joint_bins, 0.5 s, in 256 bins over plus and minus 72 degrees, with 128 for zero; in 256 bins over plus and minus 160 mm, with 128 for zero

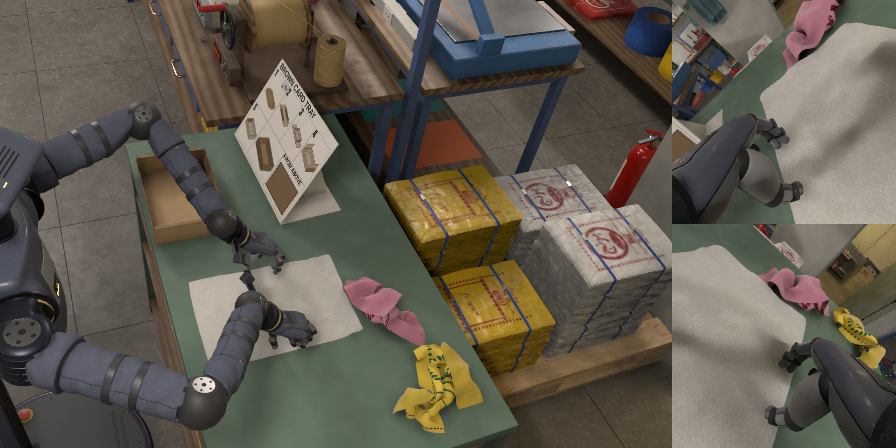R joints 87 38 -106 96 48 -58 76, 614 -154 856, 0 0 -100, 100 -1 0, 56, tips 15 11 124, 24 82 125, 6 83 125, -10 40 67, -21 39 60. L joints 100 21 -124 92 55 -50 90, 616 78 855, 0 0 -100, -100 2 0, 56, tips 15 -11 124, 24 -82 125, 6 -82 125, -10 -40 66, -22 -39 60. Torso joints 664. Base. Camera 226 -1037 2270, 33 62 -72, 93 -36 11

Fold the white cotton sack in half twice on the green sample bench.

126 127 128 127 127 129 128 150 128 128 128 128 128 128 128 128 128 128 128 128 128 128 128 127 128 128 127 128 129 128 149 128 128 128 128 128 128 128 128 128 128 128 128 128 128 128 128 128 128 128
